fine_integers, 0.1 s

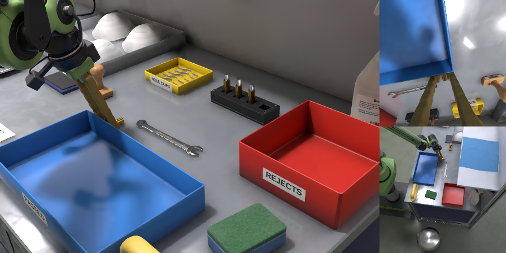R 606 245 19, 31 0 -95, 0 100 0, 13. Camera 225 -467 482, 55 65 -52, 74 -67 -6
60597,24457,1883,-7,28303,7,1313

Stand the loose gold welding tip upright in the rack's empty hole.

60611,24552,2160,-6,28285,4,0
